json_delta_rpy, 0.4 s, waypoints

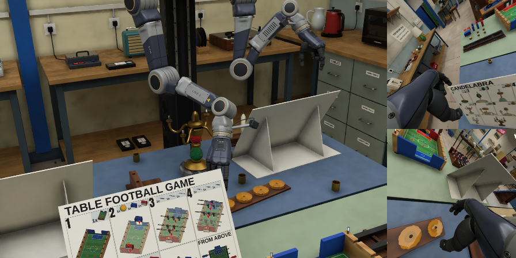R 561 -107 104, -1 0 -100, 84 -55 -1, 73, tips 15 3 124, 24 91 125, 6 91 125, -10 40 66, -22 39 59. L 304 401 367, 1 0 -100, -88 -47 0, 43, tips 15 -7 124, 15 -87 126, 6 -44 74, -10 -40 66, -21 -39 60. Base. Camera 1673 -650 811, -86 34 -39, 38 92 -3

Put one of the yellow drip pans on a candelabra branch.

{"right": {"position": {"x": 3.3, "y": 4.5, "z": -83.0}, "rotation": {"roll": -0.2, "pitch": -1.2, "yaw": 3.2}, "thumb": {"thumb_x": 0.1, "thumb_y": 0.1, "thumb_z": 0.0}, "index": {"index_x": 0.1, "index_y": 0.3, "index_z": -0.1}, "middle": {"middle_x": 0.0, "middle_y": 0.9, "middle_z": 0.0}, "ring": {"ring_x": 0.0, "ring_y": -0.2, "ring_z": -0.7}, "little": {"little_x": 0.2, "little_y": 0.0, "little_z": 0.0}}, "left": {"position": {"x": 0.1, "y": -0.1, "z": 0.0}, "rotation": {"roll": 0.0, "pitch": -0.1, "yaw": 0.0}, "thumb": {"thumb_x": 0.0, "thumb_y": 0.3, "thumb_z": 0.0}, "index": {"index_x": 0.0, "index_y": -0.2, "index_z": 0.0}, "middle": {"middle_x": 0.0, "middle_y": 0.0, "middle_z": 0.1}, "ring": {"ring_x": 0.0, "ring_y": 0.0, "ring_z": 0.1}, "little": {"little_x": 0.3, "little_y": 0.0, "little_z": 0.1}}}
